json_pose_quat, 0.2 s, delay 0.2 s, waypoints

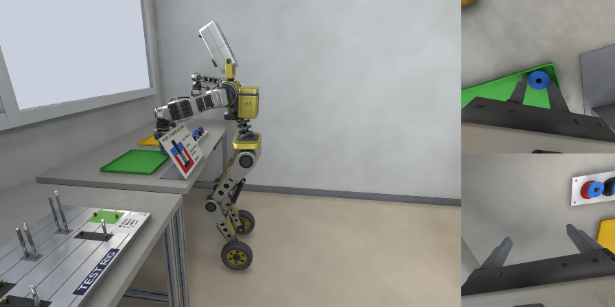R 336 -348 172, 0 0 -100, -9 100 0, 110. L 356 271 21, 0 0 -100, -85 52 0, 39. Base. Camera -151 1414 449, 12 -93 -34, -99 -13 0
{"right": {"position": [0.336, -0.348, 0.172], "rotation": [0.002, 0.044, -0.999, 0.000], "gripper": 0.110}, "left": {"position": [0.356, 0.271, 0.021], "rotation": [0.001, -0.490, 0.872, 0.002], "gripper": 0.039}, "base": [0.000, 0.000, 0.000]}

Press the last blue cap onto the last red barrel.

{"right": {"rotation": [-0.001, 0.049, -0.999, -0.002]}, "left": {"position": [0.356, 0.271, 0.041], "gripper": 0.029}, "base": [-0.001, 0.000, 0.000]}
